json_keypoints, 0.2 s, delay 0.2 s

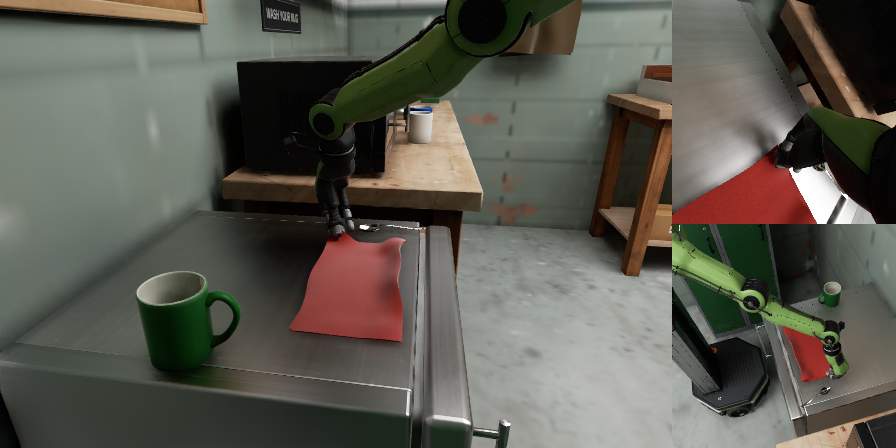R 538 -482 31, -24 24 -94, 40 -86 -32, 0, tips 16 43 126, 22 53 126, 4 55 127, -13 47 121. Camera 389 282 354, 18 -91 -37, -98 -19 -2
{"arm": {"points": [567.5, -510.4, 143.7, 534.4, -473.4, 34.0, 542.5, -490.5, 27.6], "thumb": [15.8, 42.6, 125.6], "index": [21.9, 52.6, 126.3], "middle": [4.4, 54.8, 127.3], "ring": [-12.9, 47.0, 121.1]}}

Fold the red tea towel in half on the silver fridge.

{"arm": {"points": [565.4, -511.2, 136.3, 537.0, -475.8, 24.7, 545.5, -493.4, 18.9], "thumb": [16.4, 59.5, 119.7], "index": [20.4, 41.8, 122.1], "middle": [4.1, 48.3, 123.9], "ring": [-12.9, 46.9, 121.1]}}
